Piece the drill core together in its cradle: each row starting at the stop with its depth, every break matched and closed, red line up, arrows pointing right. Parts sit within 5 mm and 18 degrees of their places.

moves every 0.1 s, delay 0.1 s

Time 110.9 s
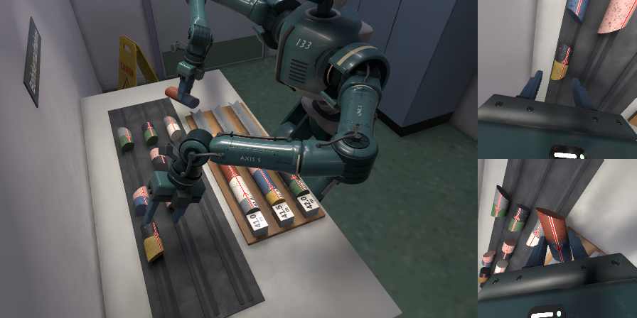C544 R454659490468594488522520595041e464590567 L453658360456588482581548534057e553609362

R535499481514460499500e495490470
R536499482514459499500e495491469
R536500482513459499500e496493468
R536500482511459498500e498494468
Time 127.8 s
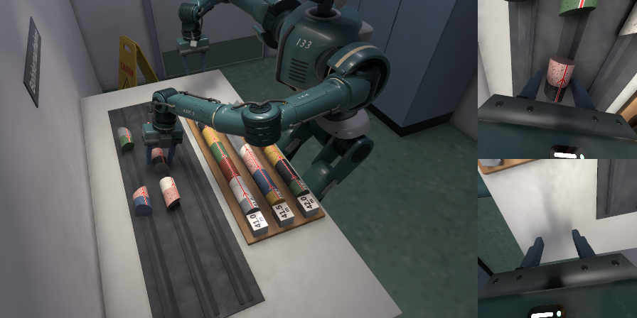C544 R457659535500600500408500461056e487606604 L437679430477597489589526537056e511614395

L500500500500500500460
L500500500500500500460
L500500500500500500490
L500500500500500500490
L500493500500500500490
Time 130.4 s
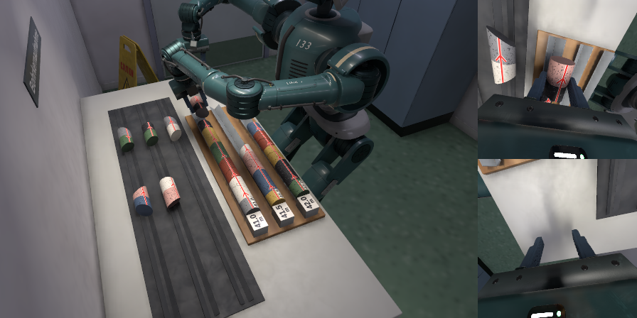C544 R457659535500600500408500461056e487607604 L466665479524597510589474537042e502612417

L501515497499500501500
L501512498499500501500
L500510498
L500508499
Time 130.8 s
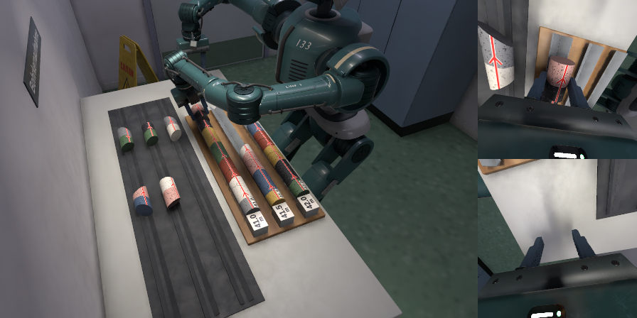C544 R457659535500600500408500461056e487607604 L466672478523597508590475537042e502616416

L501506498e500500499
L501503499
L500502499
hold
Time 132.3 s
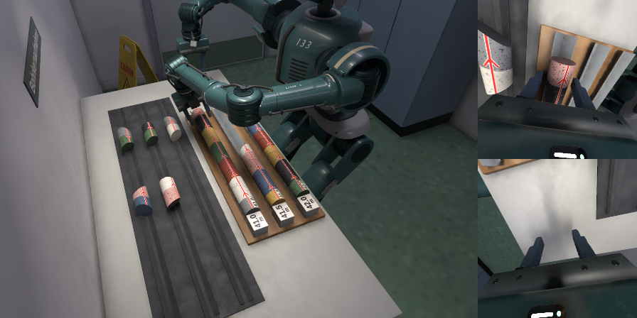C544 R457659535500600500408500461056e487606604 L467675477524597508589475537057e502616416

L495478498
L484470495498500504500
L471468491497500509500
L458478486495500513500
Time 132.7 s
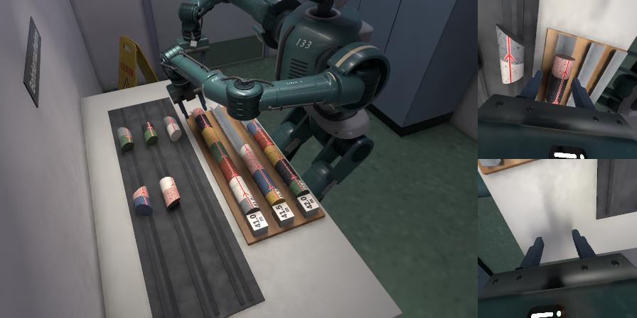C544 R457659535500600500408500461056e487606604 L459663475517598506591482538057e502610417

L451494484494500515500e498486514
L461508487496500512500e498496510
L476516492498500507500
L489515496499500503500
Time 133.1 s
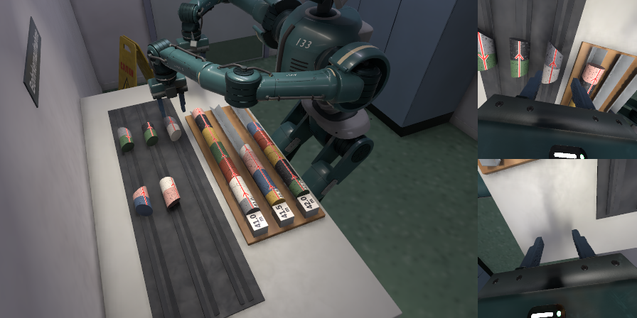C544 R457659535500600500408500461056e487606604 L443665470501600501592499538057e501608422

hold
hold
hold
L500506500
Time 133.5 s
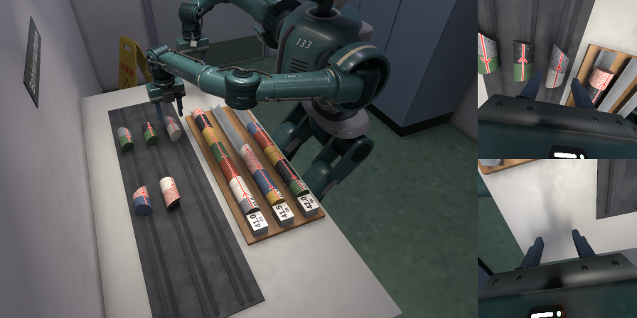C544 R457659535500600500408500461056e487606604 L443666470500600500592500538057e501609422

L500513501499500500500
L500521501
L499524501499500500500
L499522500
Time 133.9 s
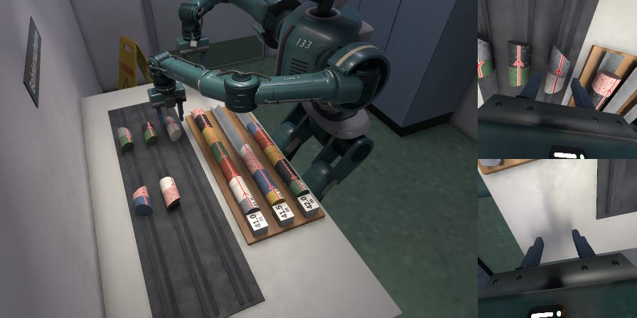C544 R457659535500600500408500461056e487606604 L443673470500600499592500538057e500611423

L500517500
L500512500
L500508500
L500504499
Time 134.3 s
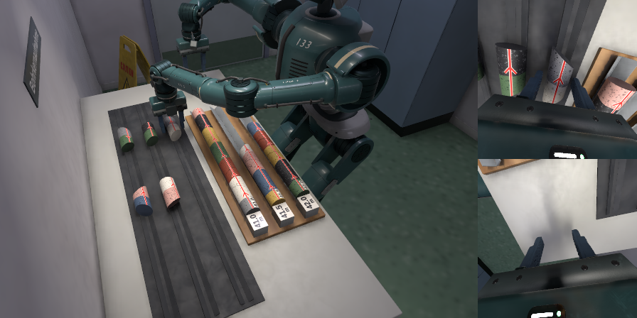C544 R457659535500600500408500461056e487606604 L442679470500600499592500538057e500616424

hold
L500500500
hold
L500500500500500500460
L500500500500500500460
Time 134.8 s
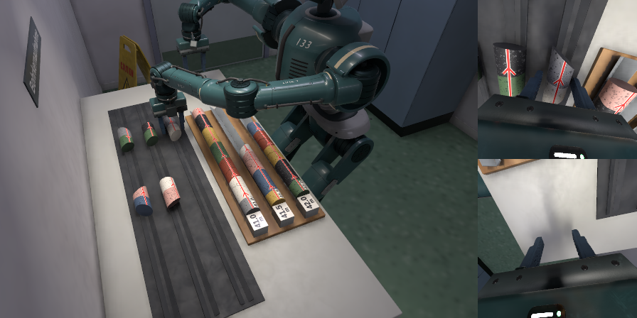C544 R457659535500600500408500461056e487606604 L442680470500600499592500538057e500616424

L500500500500500500460
L500500500500500500460
L500500500500500500490
L500500500500500500490
L500498500500500500490
L500488500
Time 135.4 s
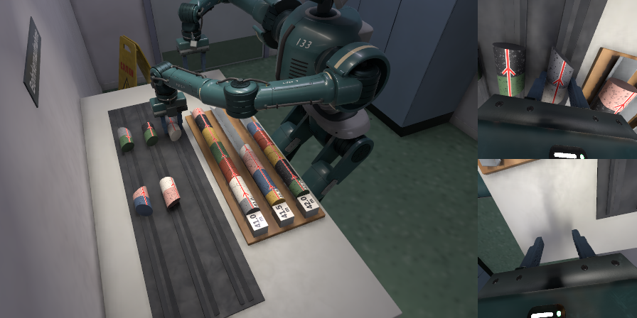C544 R457659535500600500408500461056e487606604 L443680470500600499592500538042e500616424

L501476500
Re500501500 L505463498e501478492
L512457495e504474484
L526464490e509478469
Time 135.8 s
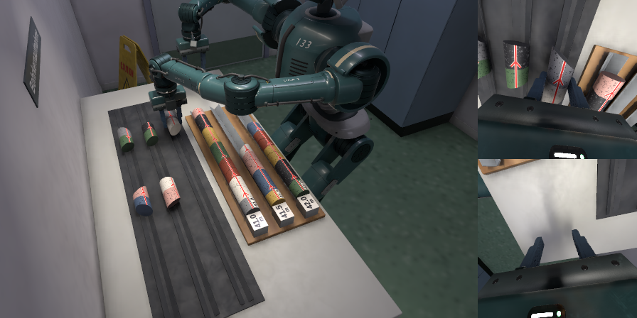C544 R457659535500600500408500461056e487606604 L443671470500600499592500538042e501611422

L539476486e513484460
L545487483e517489457
L547494482501500499500
L549498481
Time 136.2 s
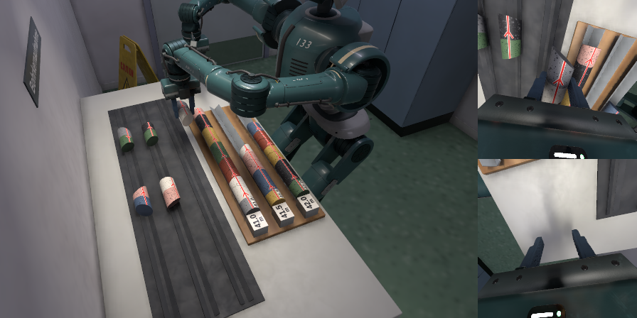C544 R457659535500600500408500461056e487607604 L460660463500600499592501538042e508603402

L549499481
L548500482
L548501482501500500500
L547504482e526499470
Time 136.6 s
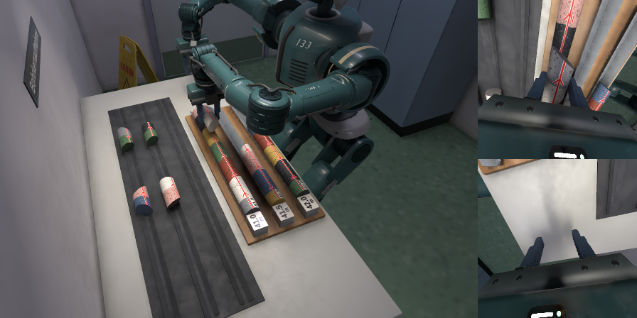C544 R457659535500600500408500461056e487607604 L479660456500600499592500538042e515603390

L544506483
L533509488
L521512492
L510509496
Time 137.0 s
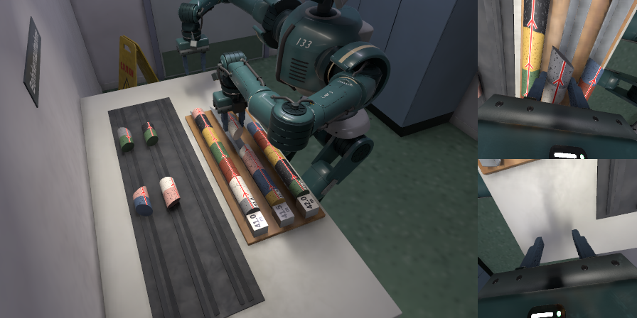C544 R457659535500600500408500461056e487606604 L497662449499600500592501538042e525604379

hold
hold
hold
L500507499
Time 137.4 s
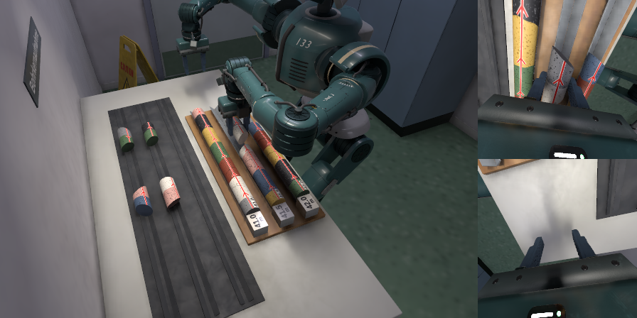C544 R457659535500600500408500461056e487606604 L499664447500600500592500538042e527605377

L501515498
L501517498499500499500
L501515498
L501512499
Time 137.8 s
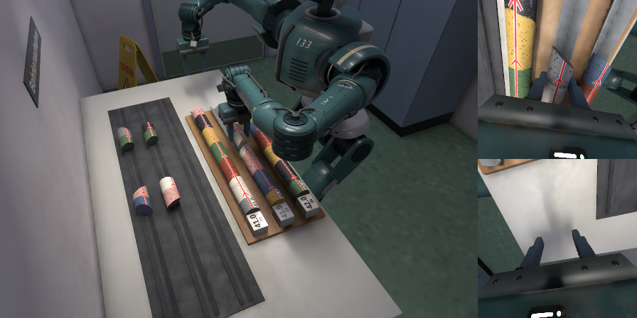C544 R457659535500600500408500461056e487606604 L499671447501600500592499538042e526609377

L501510499
L500507499
L500506498
L500504499
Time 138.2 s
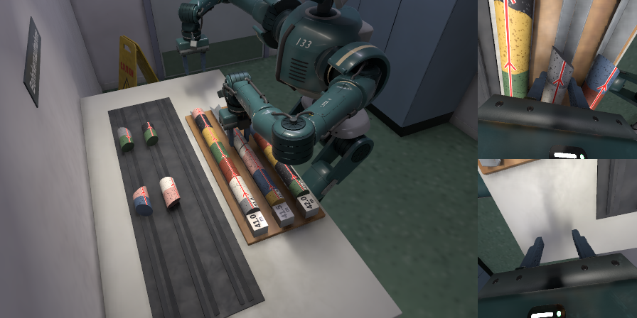C544 R457659535500600500408500461056e487606604 L500675446501600500592499538042e527611377

L501502500
L500502500
hold
hold
L500499500
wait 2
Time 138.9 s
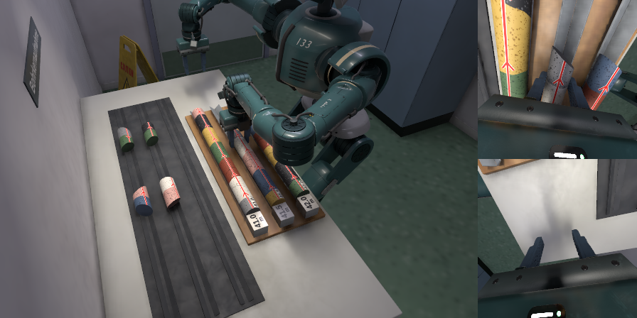C544 R457659535500600500408500461056e487606604 L500675446501600500592500538042e527612377

hold
L500500500500500500515
L500501500
L500502499
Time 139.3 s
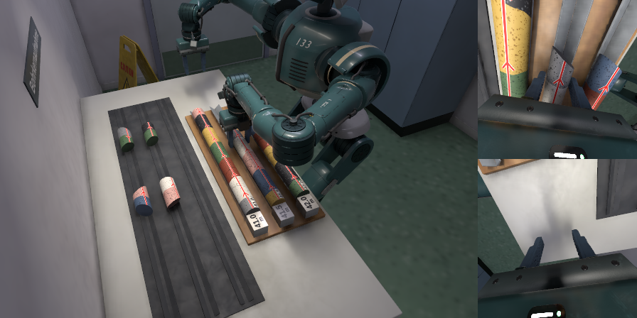C544 R457659535500600500408500461056e487606604 L500676446501600500592500538051e527612377

hold
L500496500
L500484501
L496473497499500500500
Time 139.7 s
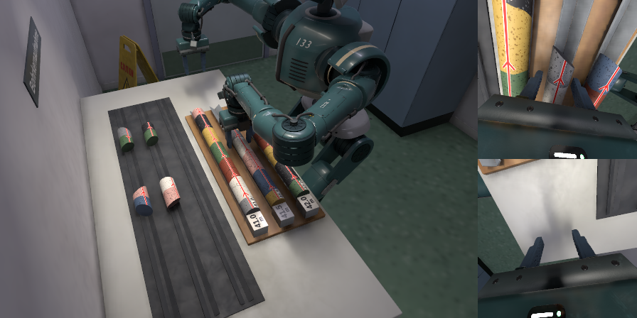C544 R457659535500600500408500461056e487606604 L500674446501600500592499538057e527612377

L485468487499500501500
L474471477499500502500
L465482469499500503500
L460491465498500505500
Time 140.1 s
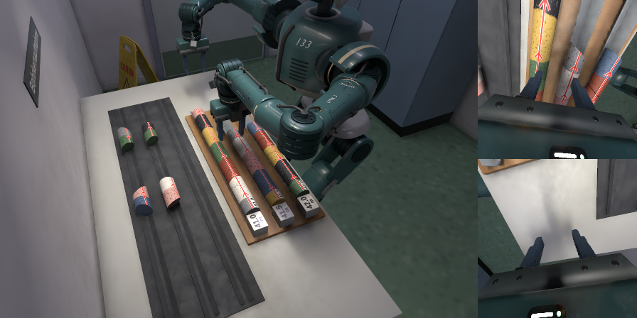C544 R457659535500600500408500461056e487606604 L492662439498600498592502538057e529605375

L457497463498500506500e506497496
L457498463497500506500
L457499462497500506500
L457499462497500506500
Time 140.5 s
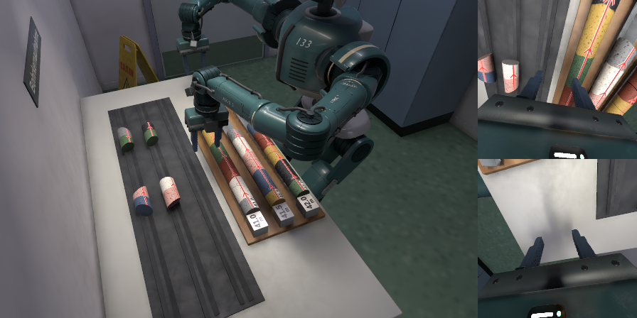C544 R457659535500600500408500461056e487606604 L471661422490599495592511538057e532605373

L457499463498500507500
L457500464498500507500
L457500463497500506500e491500507
L457502463497500506500e487499510
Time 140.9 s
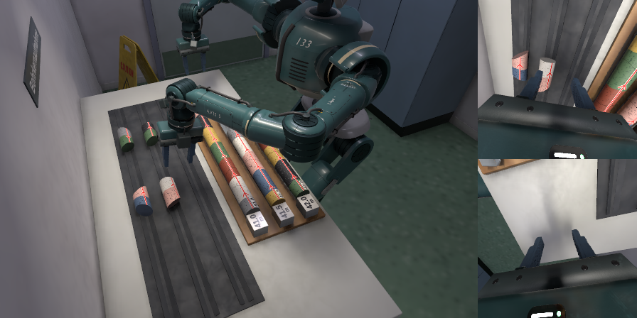C544 R457659535500600500408500461056e487606604 L452661406482598493591519537057e529606375

L458504465498500506500
L463510469498500504500
L473514479
L484514488
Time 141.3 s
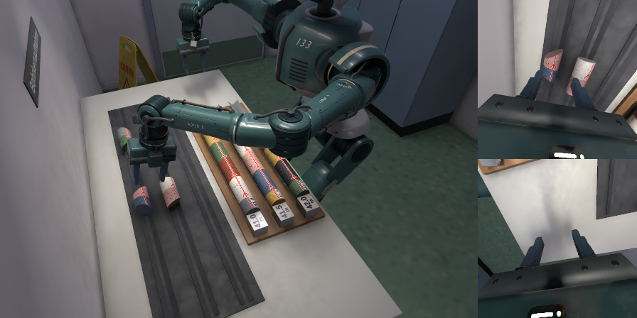C544 R457659535500600500408500461056e487606604 L437664393477597491590525537057e523609381

L492508495
hold
hold
hold
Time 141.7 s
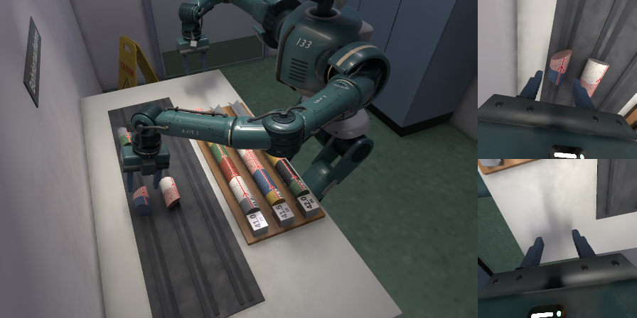C544 R457659535500600500408500461056e487606604 L435666392477597490590525537057e521610382

L498506500
L497513500
L495520499
L494522498
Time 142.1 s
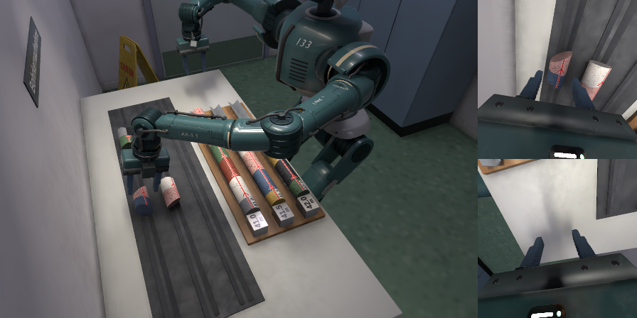C544 R457659535500600500408500461056e487606604 L434671392476597490590525537057e520613383

L495521498
L496517498499500501500
L497512499
L498507499
